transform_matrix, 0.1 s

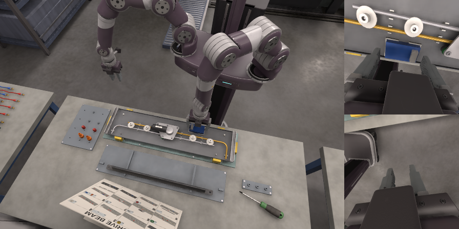R 238 -526 150, -1 0 -100, 25 -97 0, 34. L 296 4 81, -1 1 -100, 21 -98 -1, 90. Base. Camera 768 104 1015, -44 -24 -87, -43 90 -2
right matrix: 0.969 0.247 -0.012 0.238 0.247 -0.969 0.000 -0.526 -0.012 -0.003 -1.000 0.150; gripper: 0.034
left matrix: 0.977 0.213 -0.010 0.296 0.213 -0.977 0.005 0.004 -0.009 -0.007 -1.000 0.081; gripper: 0.090
base: 0.000 0.000 0.000

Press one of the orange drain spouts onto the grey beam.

right matrix: 0.984 0.179 -0.005 0.291 0.179 -0.984 -0.002 -0.523 -0.006 0.001 -1.000 0.141
left matrix: 0.965 0.264 -0.011 0.306 0.264 -0.965 0.007 0.020 -0.009 -0.009 -1.000 0.123
